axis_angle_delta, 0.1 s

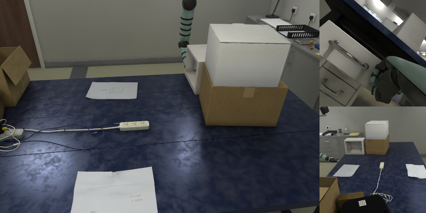R 388 -194 11, 62 -35 -70, 62 -34 71, 0, tips 12 48 105, 21 44 107, 5 43 69, -11 40 61, -27 38 55. Base. Camera 1556 -1501 1019, -66 52 -55, 61 79 2

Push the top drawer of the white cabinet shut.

position: 3.1 -1.7 0.1; rotation: -0.24 -0.97 -0.01 1.1; thumb: 0.4 -0.5 0.3; index: 0.1 0.6 0.3; middle: 0.0 0.1 0.3; ring: 0.0 0.0 0.3; little: 0.0 0.0 0.3
base: 0.0 0.0 0.0
